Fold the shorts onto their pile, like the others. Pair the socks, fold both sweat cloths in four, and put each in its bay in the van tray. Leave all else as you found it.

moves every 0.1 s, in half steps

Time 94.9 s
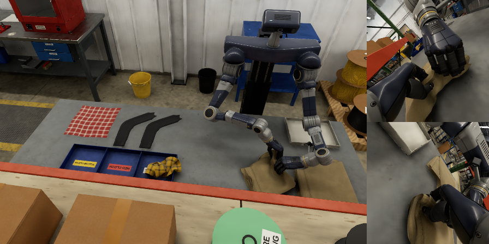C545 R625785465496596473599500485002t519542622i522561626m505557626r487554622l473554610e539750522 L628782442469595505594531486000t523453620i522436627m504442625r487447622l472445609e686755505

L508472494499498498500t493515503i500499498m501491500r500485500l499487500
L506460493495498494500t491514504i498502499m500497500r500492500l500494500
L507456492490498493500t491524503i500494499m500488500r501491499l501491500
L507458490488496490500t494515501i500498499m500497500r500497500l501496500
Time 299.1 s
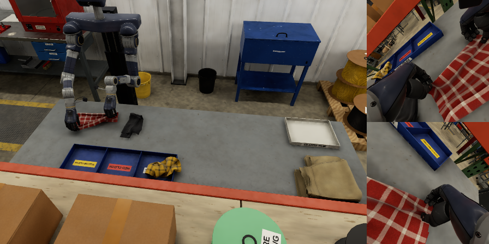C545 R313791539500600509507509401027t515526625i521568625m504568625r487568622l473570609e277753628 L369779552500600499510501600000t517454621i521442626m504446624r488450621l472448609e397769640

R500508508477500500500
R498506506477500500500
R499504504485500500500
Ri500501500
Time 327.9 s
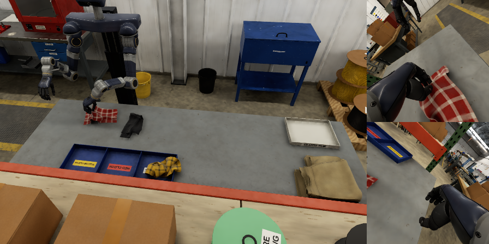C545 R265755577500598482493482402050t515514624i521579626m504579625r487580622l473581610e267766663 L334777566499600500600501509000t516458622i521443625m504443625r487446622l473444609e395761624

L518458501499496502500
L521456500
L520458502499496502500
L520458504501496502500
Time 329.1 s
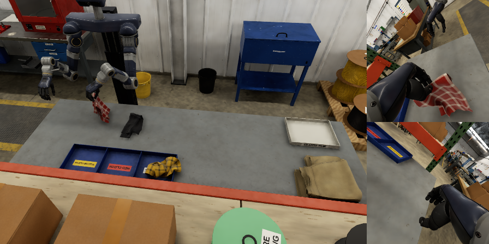C545 R265755577500598482493482402050t515514624i521579626m504579625r487580622l473581610e267766663 L346748564491600497593510535000t516458622i521443625m504443624r487446622l473444609e397757618

L516468494498476506500
L517474492499476504500
L514478489497476503500
L512480487497474503500
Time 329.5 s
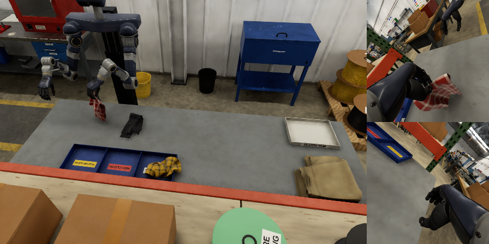C545 R265755577500598482493482402050t515514624i521579626m504579625r487580622l473581610e267766663 L349743562488599493585513552000t515458622i521443625m504443624r487446622l473444609e397757617

L510486488497476503500
L507490490497480503500
L505494491499484502500
L504494493499488502500
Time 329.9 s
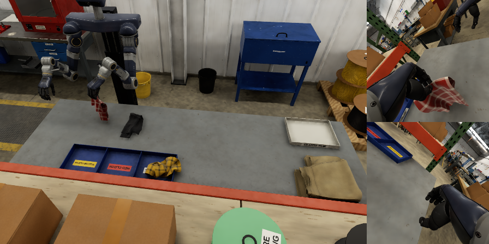C545 R265755577500598482493482402050t515514624i521579626m504579625r487580622l473581610e267766663 L350741559488599490576516563000t515458622i521443625m504443624r487446622l473444609e396757618

L502496499498494501500
hold
hold
hold
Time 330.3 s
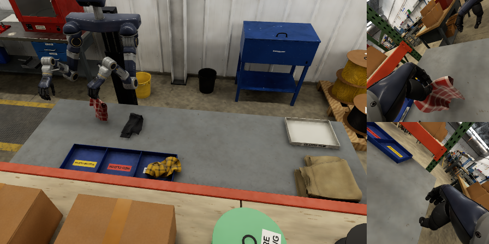C545 R265755577500598482493482402050t515514624i521579626m504579625r487580622l473581610e267766663 L350741559487599489575517564000t515458622i521443625m504443624r487446622l473444609e396757618

hold
hold
hold
hold
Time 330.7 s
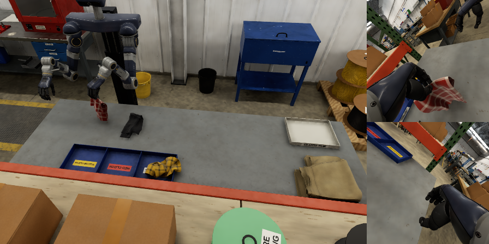C545 R265755577500598482493482402050t515514624i521579626m504579625r487580622l473581610e267766663 L350741559487599489575516564000t515458622i521443625m504443624r487446622l473444609e396757618

hold
hold
hold
hold
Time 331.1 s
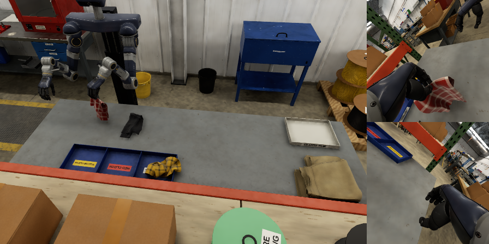C545 R265755577500598482493482402050t515514624i521579626m504579625r487580622l473581610e267766663 L350741559487599489575516564000t515458622i521443625m504443624r487446622l473444609e396757618

hold
hold
hold
hold
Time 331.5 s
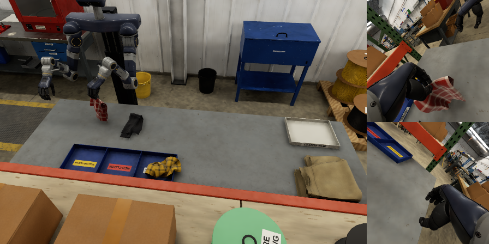C545 R265755577500598482493482402050t515514624i521579626m504579625r487580622l473581610e267766663 L350741559487599489575516564000t515458622i521443625m504443624r487446622l473444609e396757618

hold
hold
hold
hold
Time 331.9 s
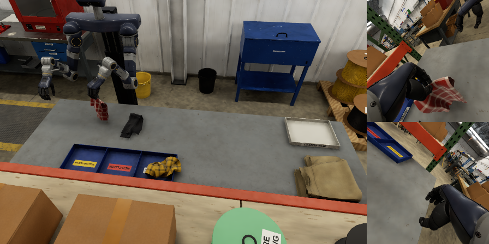C545 R265755577500598482493482402050t515514624i521579626m504579625r487580622l473581610e267766663 L350741559487599489575516564000t515458622i521443625m504443624r487446622l473444609e396757618

hold
hold
hold
hold
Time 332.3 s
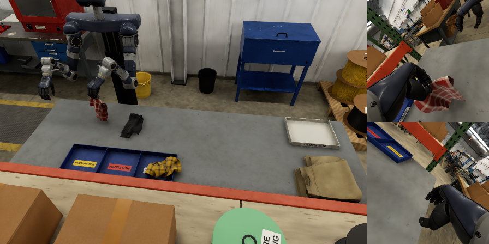C545 R265755577500598482493482402050t515514624i521579626m504579625r487580622l473581610e267766663 L350741559487599489575516564000t515458622i521443625m504443624r487446622l473444609e396757618

hold
hold
hold
hold
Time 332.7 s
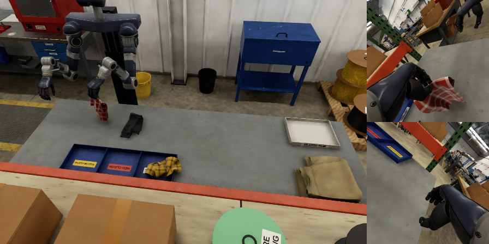C545 R265755577500598482493482402050t515514624i521579626m504579625r487580622l473581610e267766663 L350741559487599489575516564000t515458622i521443625m504443624r487446622l473444609e396757618

hold
hold
hold
hold
hold
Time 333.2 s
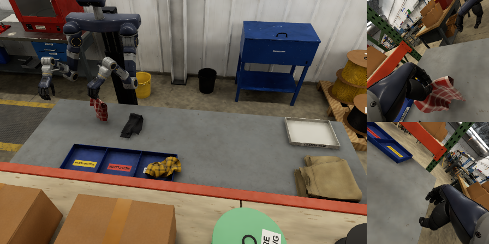C545 R265755577500598482493482402050t515514624i521579626m504579625r487580622l473581610e267766663 L350741559487599489575516564000t515458622i521443625m504443624r487446622l473444609e396757618

hold
L509494492500494500500
L516486482499486502500
L522480473497480503500
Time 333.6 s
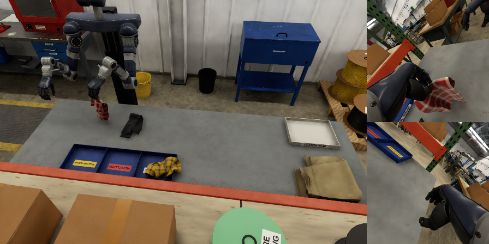C545 R265755577500598482493482402050t515514624i521579626m504579625r487580622l473581610e267766663 L352739556487598488570517569000t515458622i521443625m504443624r487446622l473444609e396757617

L526478468496476501500
L527476464496476501500
L528478462498476501500
L529482465498474501500
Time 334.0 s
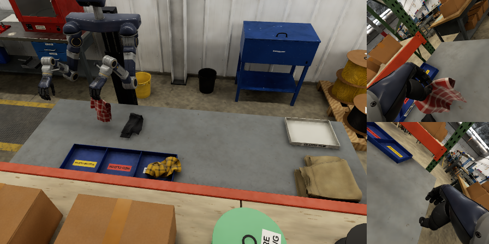C545 R265755577500598482493482402050t515514624i521579626m504579625r487580622l473581610e267766663 L358734547489598484555519581000t515458622i521443625m504443624r487446622l473444609e397754613

L529484465498474501500
L529488465498476501500
L529490465499476502500
L529492465500474500500
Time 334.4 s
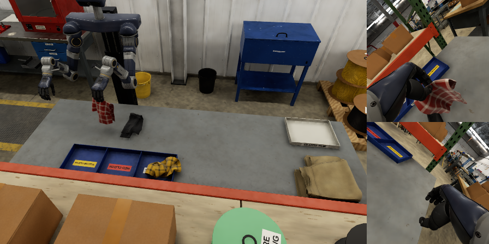C545 R265755577500598482493482402050t515514624i521579626m504579625r487580622l473581610e267766663 L365732538491598482538520590000t515458622i521443625m504443624r487446622l473444609e397751610

L530490463498474499500
L527490464498476499500
L528492467500476500500
L525494470500476500500
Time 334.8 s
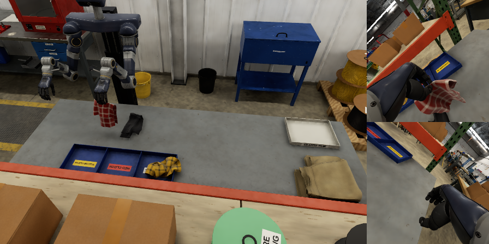C545 R265755577500598482493482402050t515514624i521579626m504579625r487580622l473581610e267766663 L371730530495598480521520596000t515458622i521443625m504443624r487446622l473444609e397748607

L522494473498480499500
L516496480498486499500
L512498487500490500500
L508498494
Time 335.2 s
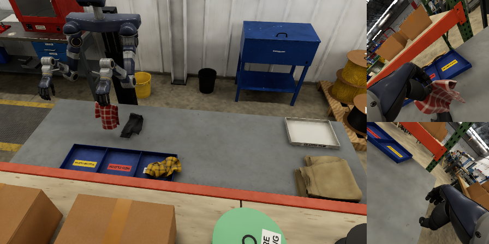C545 R265755577500598482493482402050t515514624i521579626m504579625r487580622l473581610e267766663 L374730525497598480511520597000t515458622i521443625m504443624r487446622l473444609e397746606

hold
hold
hold
B502501500
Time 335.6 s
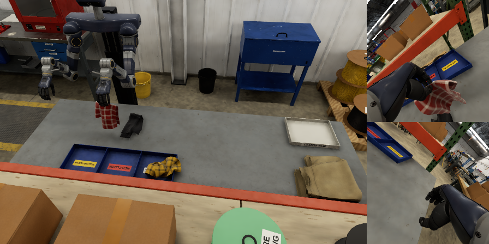C545 R266755577500598482493482402050t515514624i521579626m504579625r487580622l473581610e267766663 L375730525497598480511520597000t515458622i521443625m504443624r487446622l473444609e397746605

B508504500
B517509499
B527514498
B535518498
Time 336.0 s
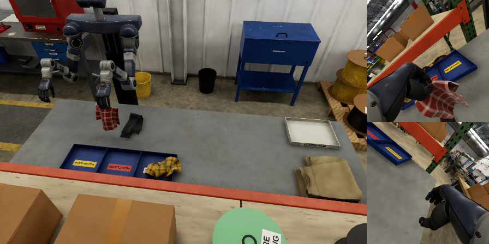C545 R268754568500598482492482402050t515514624i521579626m504579625r487580622l473581610e270766656 L377730516498598479511521597000t515458622i521443625m504443624r487446622l473444609e399746598

B541521498
B546524498
B550526497
B553527497
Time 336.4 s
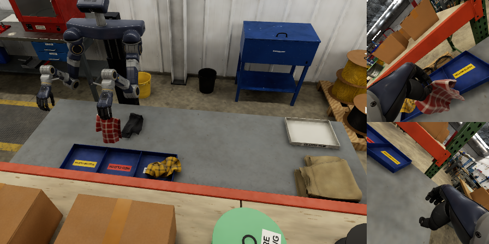C545 R276755546499598482491482402050t515514624i521579626m504579625r487580622l473581610e278766635 L385730493497598480512521597000t515458622i521443625m504443624r487446622l473444609e407746576

B554527497
B552527497
B550526497
B546524498
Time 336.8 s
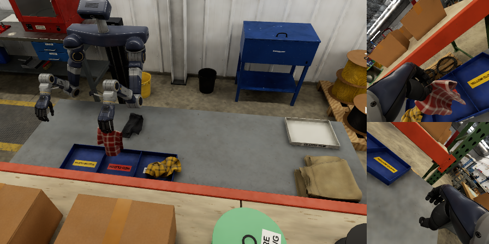C545 R283755525499598482491482402050t515514624i521579626m504579625r487580622l473581610e287766611 L391730471497598480513520597000t515458622i521443625m504443624r487446622l473444609e415746551

B540520498
B533517498
B526513499
B517509499
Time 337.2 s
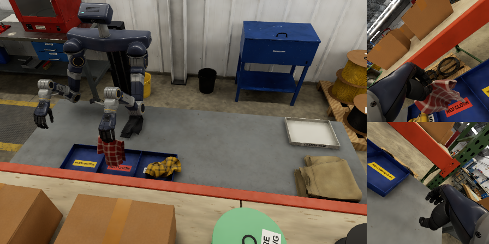C545 R289755508499598482490482402050t515514624i521579626m504579625r487580622l473581610e292766595 L397730453497598480513520597000t515458622i521443625m504443624r487446622l473444609e421746535

B508504500
hold
hold
hold
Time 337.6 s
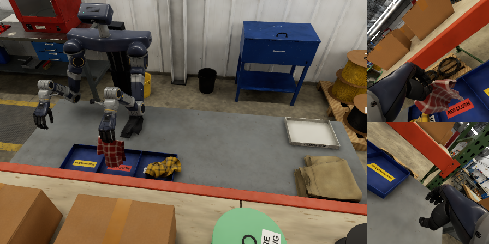C545 R289754508499598482490482402050t515514624i521579626m504579625r487580622l473581610e293766593 L397730453497598480513521597000t515458622i521443625m504443624r487446622l473444609e421746532

hold
hold
hold
hold
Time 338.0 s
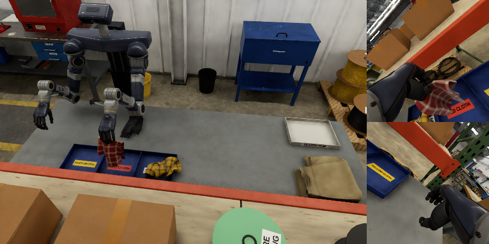C545 R289755507499598482490482402050t515514624i521579626m504579625r487580622l473581610e293766593 L397730453497598480513520597000t515458622i521443625m504443624r487446622l473444609e421746532

hold
hold
hold
hold
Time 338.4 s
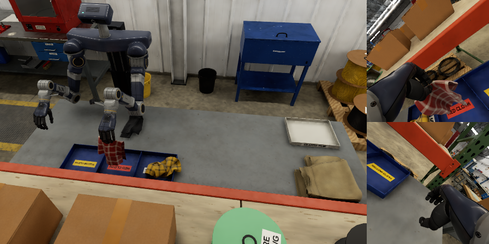C545 R289755507499598482490482402050t515514624i521579626m504579625r487580622l473581610e293766593 L397730453497598480513520597000t515458622i521443625m504443624r487446622l473444609e421746532

hold
hold
hold
hold
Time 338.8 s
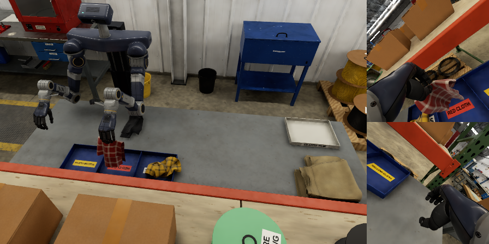C545 R289755507499598482490482402050t515514624i521579626m504579625r487580622l473581610e293766593 L397730453497598480513520597000t515458622i521443625m504443624r487446622l473444609e421746532

hold
hold
hold
hold
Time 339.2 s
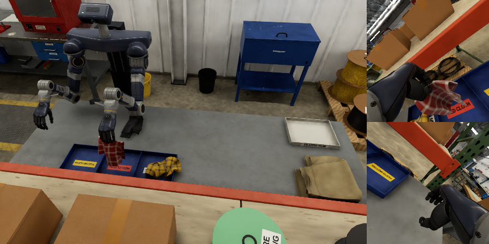C545 R289755507499598482490482402050t515514624i521579626m504579625r487580622l473581610e293766593 L397730453497598480513520597000t515458622i521443625m504443624r487446622l473444609e421746532

hold
hold
hold
hold
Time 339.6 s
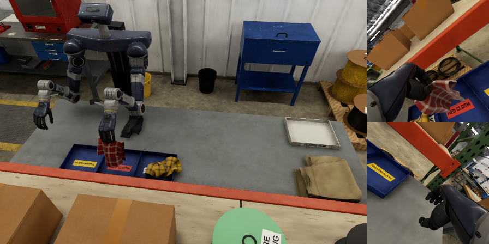C545 R289755507499598482490482402050t515514624i521579626m504579625r487580622l473581610e293766593 L397730453497598480513520597000t515458622i521443625m504443624r487446622l473444609e421746532

hold
hold
hold
hold
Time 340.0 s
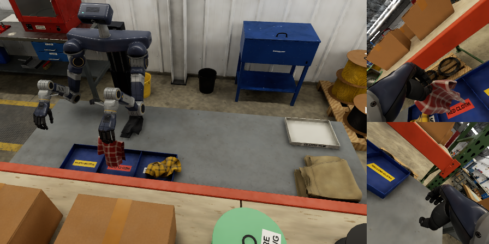C545 R289755507499598482490482402050t515514624i521579626m504579625r487580622l473581610e293766593 L397730453497598480513520597000t515458622i521443625m504443624r487446622l473444609e421746532

hold
hold
hold
hold
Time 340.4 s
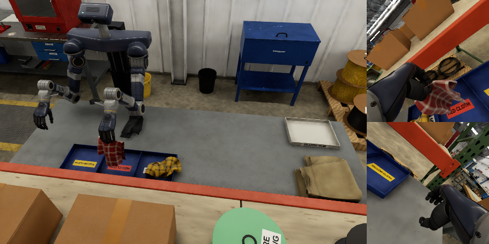C545 R289755507499598482490482402050t515514624i521579626m504579625r487580622l473581610e293766593 L397730453497598480513520597000t515458622i521443625m504443624r487446622l473444609e421746532

hold
hold
hold
hold
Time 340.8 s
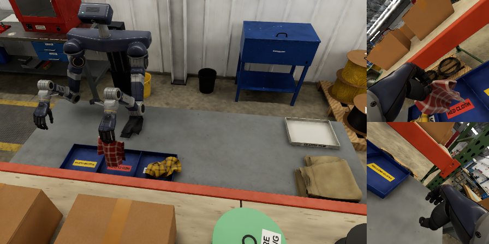C545 R289755507499598482490482402050t515514624i521579626m504579625r487580622l473581610e293766593 L397730453497598480513520597000t515458622i521443625m504443624r487446622l473444609e421746532

hold
L501500496
L501502490
L499504483498500499500
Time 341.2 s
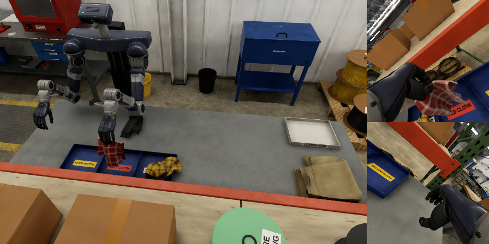C545 R289755507499598482490482402050t515514624i521579626m504579625r487580622l473581610e293766593 L397730451497598480513521597000t515458622i521443625m504443624r487446622l473444609e421745532

L498506479
L498508477498500501500
L500510479498500501500
L499510481
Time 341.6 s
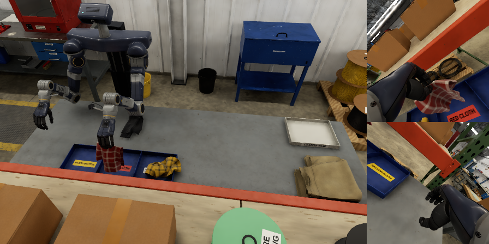C545 R289755507499598482490482402050t515514624i521579626m504579625r487580622l473581610e293766593 L396733445497598479514522597000t515458622i521443625m504443624r487446622l473444609e421745532

L497510480496500499500
L497510480
L499510483498500501500
L499510483498500501500
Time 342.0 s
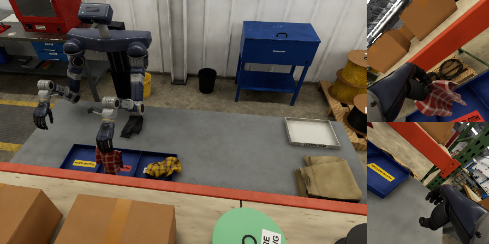C545 R289755507499598482490482402050t515514624i521579626m504579625r487580622l473581610e293766593 L396735441497597477514523596000t515458622i521443625m504443624r487446622l473444609e421744531

L499514483496500501500
L497514482
L497516482
L497516482496500501500
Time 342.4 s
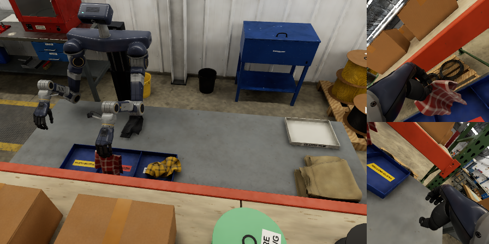C545 R289755507499598482490482402050t515514624i521579626m504579625r487580622l473581610e293766593 L395739436497597475514525596000t515458622i521443625m504443624r487446622l473444609e421744531

L498518485
L500520487
L500520492498500499500
L501520498
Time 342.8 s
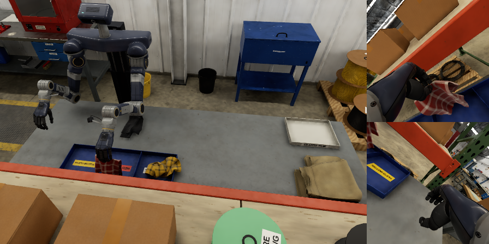C545 R289755507499598482490482402050t515514624i521579626m504579625r487580622l473581610e293766593 L394744433497596473514527595000t515458622i521443625m504443624r487446622l473444609e421745532

L502520507498500501500
L503518511
L506516516
L505516520
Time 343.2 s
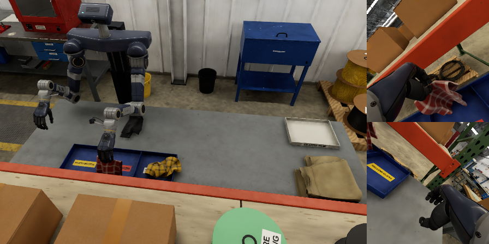C545 R289755507499598482490482402050t515514624i521579626m504579625r487580622l473581610e293766593 L395747435496596472514528595000t515458622i521443625m504443624r487446622l473444609e421749535

L504520522
L505520520
L503520518
L501520517
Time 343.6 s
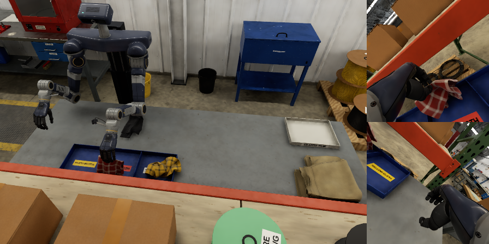C545 R289755507499598482490482402050t515514624i521579626m504579625r487580622l473581610e293766593 L395753439496596472514528595000t515458622i521443625m504443624r487446622l473444609e422753540

L501518517
L503520518
L506518516
L504516514
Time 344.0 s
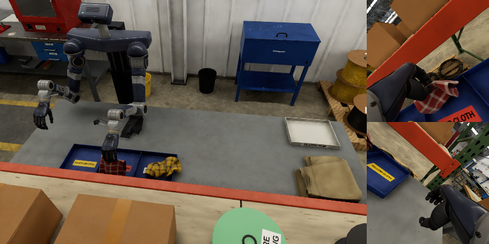C545 R289755507499598482490482402050t515514624i521579626m504579625r487580622l473581610e293766593 L396757443496596472514528595000t515458622i521443625m504443624r487446622l473444609e422757544

L503514511
L502510509
L502506507
hold
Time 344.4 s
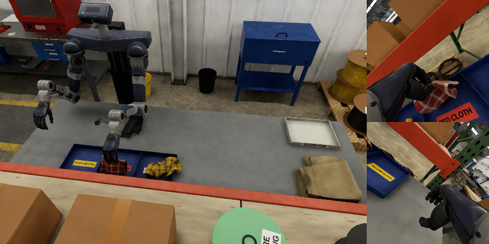C545 R289755507499598482490482402050t515514624i521579626m504579625r487580622l473581610e293766593 L396759444496596472514528595000t515458622i521443625m504443624r487446622l473444609e423758546

L501500504
hold
hold
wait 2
L502502501
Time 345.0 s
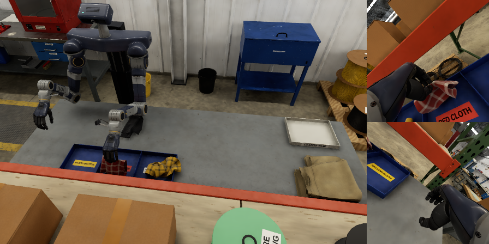C545 R289755507499598482490482402050t515514624i521579626m504579625r487580622l473581610e293766593 L396760444496596473514528595000t515458622i521443625m504443624r487446622l473444609e423759546

L502508499
L501514496498500499500
L501516496496502499500
L499516496496502501500
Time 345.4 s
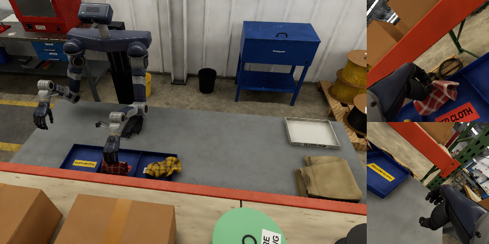C545 R289755507499598482490482402050t515514624i521579626m504579625r487580622l473581610e293766593 L396762443496596471514529595000t515458622i521443625m504443624r487446622l473444609e423759547

L501518496496500501500
L501518496
L499516496498500501500
L499516496496500501500
